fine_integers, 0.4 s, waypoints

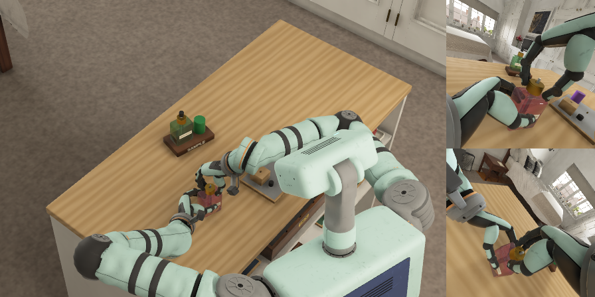R 498 31 89, 0 -1 -100, 90 44 -1, 28, tips 14 21 104, 19 60 105, 4 62 105. L 503 35 40, 1 -92 -40, -100 -1 0, 34, tips 13 -16 104, 18 -62 105, 4 -63 105. Base. Camera -473 699 1544, 55 -39 -74, -55 -83 4
49803,3112,8912,16604,26621,-169,2779,1403,2063,10399,1893,6002,10471,378,6201,10548,50261,3451,3958,15143,-15049,9908,3442,1335,-1553,10439,1755,-6228,10541,418,-6281,10524,0,0,0

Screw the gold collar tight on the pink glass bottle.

49874,2922,8871,4935,30994,-49,2797,1398,2070,10402,1886,5926,10443,379,6099,10548,50318,3458,3960,15148,-15042,9900,1939,1428,-3940,9815,1724,-4829,10220,351,-5353,10260,-2,-2,-2
